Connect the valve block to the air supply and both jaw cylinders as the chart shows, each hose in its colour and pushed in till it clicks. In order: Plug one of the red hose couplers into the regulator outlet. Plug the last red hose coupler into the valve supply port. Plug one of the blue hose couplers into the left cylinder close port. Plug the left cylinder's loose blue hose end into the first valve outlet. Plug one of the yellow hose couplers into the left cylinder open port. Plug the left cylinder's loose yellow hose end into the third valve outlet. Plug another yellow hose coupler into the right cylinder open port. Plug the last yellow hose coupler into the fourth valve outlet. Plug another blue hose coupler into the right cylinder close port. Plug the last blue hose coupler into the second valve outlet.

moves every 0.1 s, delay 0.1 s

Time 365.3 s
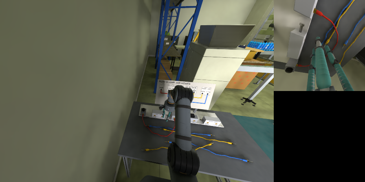C535 R570686396501600500587500451044e563578349

R444505490499469500500
R445507491500470501500
R450510493500470501500
R459511494499471500500
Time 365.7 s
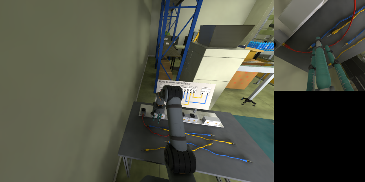C535 R546689392501600500600499496044e548575348

R473510496499478500500
R486508498500486501500
R496505499500493501500
hold
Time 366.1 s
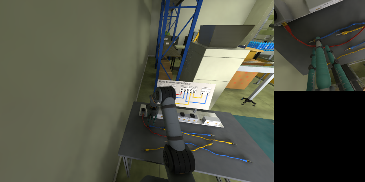C535 R535693390501600500597499526044e540577349

R500500500
hold
R500501500499500500491
R501505500496499501500
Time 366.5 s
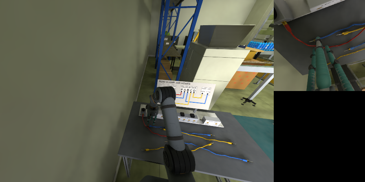C535 R535693390501600499596500526044e540577349

R502512500492497503500
R502522500487496504500
R502529500484496504500
R501529498489497504500
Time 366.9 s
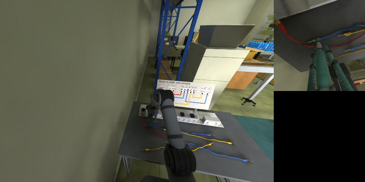C535 R536700390497599484595508530035e541587355

R500525496495498502500
R500516496
R499509498
R499506499
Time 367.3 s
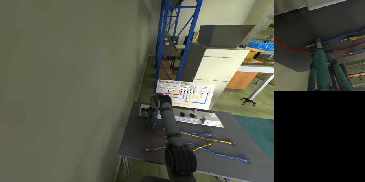C535 R536709389495597476594512532035e543601360

R499506499500500501478
hold
hold
hold
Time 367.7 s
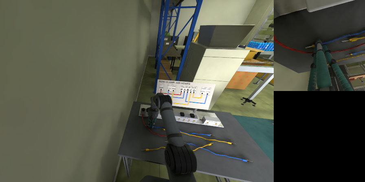C535 R536709390495597478594512532024e543601360

hold
hold
hold
R499503497498500500491
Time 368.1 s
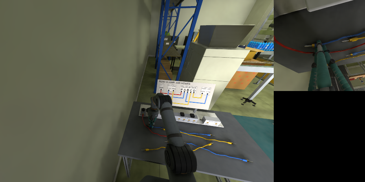C535 R536709389495597478594513532019e543601360

hold
hold
hold
hold
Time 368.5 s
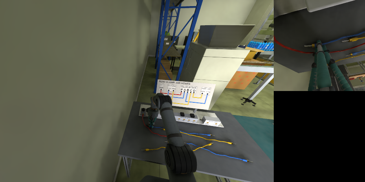C535 R536709389495597477594513532018e543601360

R499501497
R499499497
R499495499
R500491500
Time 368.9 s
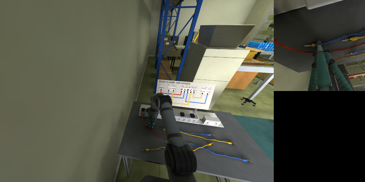C535 R536709388494597476594513532018e543601360

R500488500501501499500
R500487500501504499500
R501487501501512497500
R502488501502521494500
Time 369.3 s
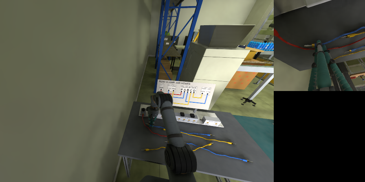C535 R536704388495597478596511527018e543597359

R502488500503528493500
R502488500504531493500
R503488500504532493500
R505489500504532494500
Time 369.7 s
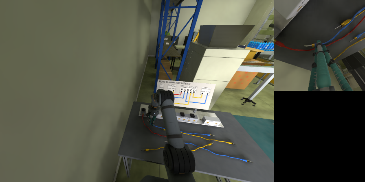C535 R537699389496599485599501485018e542589356

R508492500505532495500
R510495500505532495500
R511498501505533496500
R511502503505531497500
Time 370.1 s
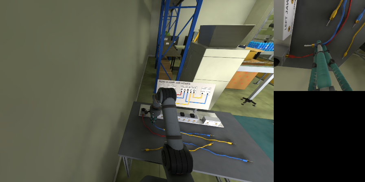C535 R541696389498600494580497440018e542581352

R510505506504525498500
R507507508502518498500
R504508509501509499500
R502507509
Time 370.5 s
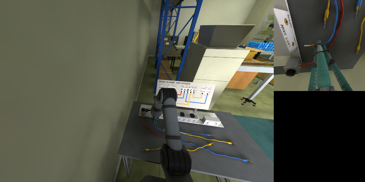C535 R544698392500600498555499416018e543581351

R502506509
R502505510
R502504510
R501502509501500500500
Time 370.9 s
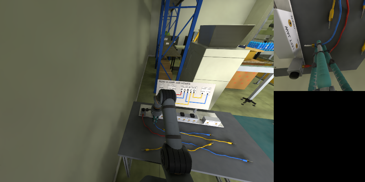C535 R545701396500600499555499416018e544585354

R501501508
R501500506
R501500504
R501500502
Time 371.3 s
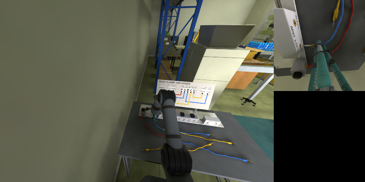C535 R546701399500600500555500416018e545588355

hold
hold
hold
R501499503500499500500
R501499507500498500500
